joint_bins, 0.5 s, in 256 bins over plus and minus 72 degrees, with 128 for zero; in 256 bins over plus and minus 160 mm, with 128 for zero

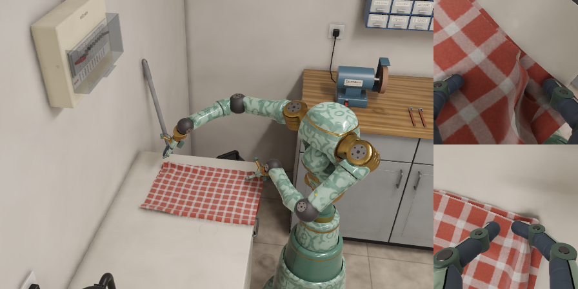R joints 71 74 -78 70 -110 50 -58, 460 -512 982, 49 -26 -83, -47 -88 0, 7, tips 0 -9 97, 0 9 97. L joints 50 -5 -95 103 34 -56 110, 177 -250 909, 0 -70 -72, -100 0 0, 57, tips 0 33 96, 0 -35 96. Torso joints 438. Camera 1179 923 2169, -46 -67 -58, -82 57 -1

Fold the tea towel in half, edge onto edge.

128 128 128 128 128 128 128 23 128 128 128 128 128 128 128 129 129 129 131 129 128 168 128 129 129 128 130 128 128
